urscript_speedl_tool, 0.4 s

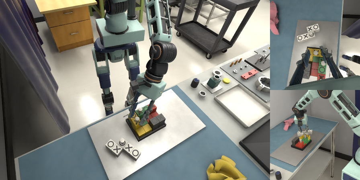R 34 562 329, -25 92 -31, -78 0 62, 42. Camera 1546, 3 77 64, 100 -4 0

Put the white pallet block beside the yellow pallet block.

speedl(in_tool([0.167, -0.007, 0.018, 0.03, -0.04, -0.07]), a=5)
rq_move(177)
